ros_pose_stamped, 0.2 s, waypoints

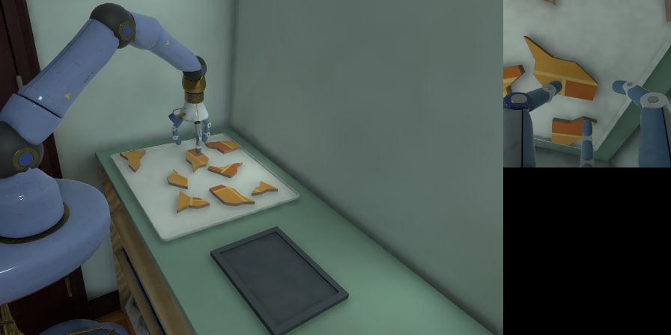R 564 241 44, 0 0 -100, 17 99 0, 85, tips 0 -51 147, 44 25 147, -43 25 147. Base. Camera 83 -787 616, 50 71 -50, 84 -54 8
pose: {position: {x: 0.5639, y: 0.2413, z: 0.0444}, orientation: {x: -0.084, y: -0.997, z: -0.001, w: 0.002}}
gripper: {position: 0.0850}
thumb: {thumb_x: 0.0000, thumb_y: -0.0505, thumb_z: 0.1470}
index: {index_x: 0.0439, index_y: 0.0254, index_z: 0.1469}
middle: {middle_x: -0.0435, middle_y: 0.0253, middle_z: 0.1468}
base: {forward: 0.0000, left: 0.0000, turn_left: 0.000}

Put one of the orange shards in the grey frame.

pose: {position: {x: 0.5637, y: 0.2380, z: 0.0458}, orientation: {x: -0.084, y: -0.996, z: -0.001, w: 0.001}}
gripper: {position: 0.0856}
thumb: {thumb_x: 0.0000, thumb_y: -0.0500, thumb_z: 0.1467}
index: {index_x: 0.0442, index_y: 0.0256, index_z: 0.1469}
middle: {middle_x: -0.0432, middle_y: 0.0250, middle_z: 0.1469}
base: {forward: 0.0000, left: 0.0002, turn_left: 0.000}
